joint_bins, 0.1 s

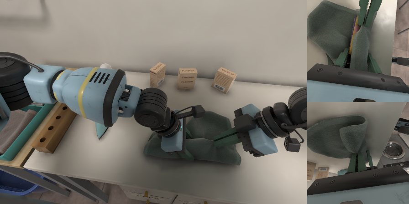R joints 134 57 -117 124 -72 44 -35, 420 -142 891, 0 56 -83, -100 0 0, 4. L joints 114 22 -102 111 80 -45 1, 415 -68 842, 0 -56 -83, -100 0 0, 54. Torso joints 380. Base. Head 9 49. Camera 201 12 1280, 65 10 -75, 15 -99 0

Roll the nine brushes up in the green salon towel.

127 127 128 127 128 128 127 7 128 128 128 128 128 128 128 125 128 128 128 128 128 128
